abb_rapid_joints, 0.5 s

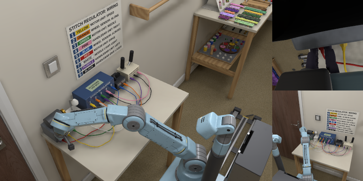R joints -29 44 9 58 -40 75 20, 652 346 881, 33 0 -94, -1 -100 0, 11. Torso joints 310. Base. Camera -134 749 1939, 44 -59 -67, -80 -59 -1
MoveAbsJ [-29.3,43.7,8.6,58.2,-39.8,74.8,20.3], vmax, fine, tool0;
g_MoveTo 11.5;
Set_torso [310.2];
Set_base [0.0,0.0,0.0];

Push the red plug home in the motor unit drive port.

MoveAbsJ [-29.3,42.9,8.6,59.9,-39.6,73.0,21.3], vmax, fine, tool0;
g_MoveTo 0.0;
Set_base [0.0,0.1,0.0];
